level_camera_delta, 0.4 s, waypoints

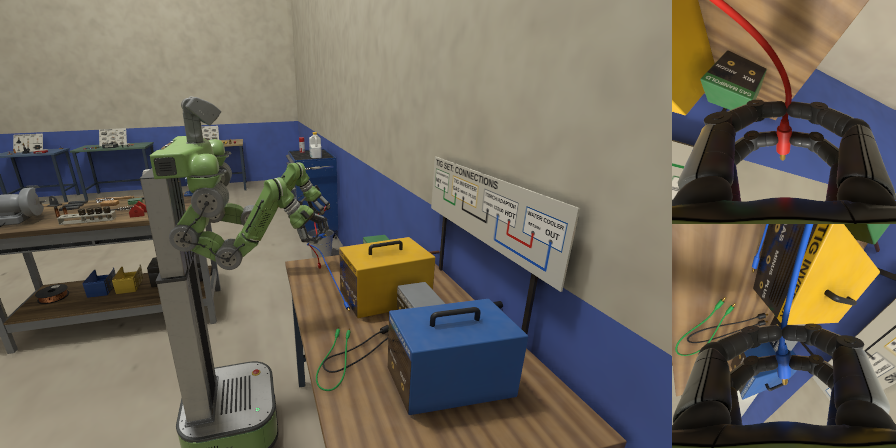R -68 538 1300, 63 78 3, 60 -51 62, 0, tips 18 -9 131, 18 6 131, -18 12 129, -18 -14 130. L -75 588 1755, 49 86 12, -54 20 82, 0, tips 18 10 130, 18 -5 131, -18 -13 129, -18 13 129. Base. Camera 877, -1 35 94, 100 2 0

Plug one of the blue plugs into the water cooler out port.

R510400470482490469500t500520484i500469472m500473479r500530478 L490420520513505474501t500480484i500529473m500527479r500472479 B500499500
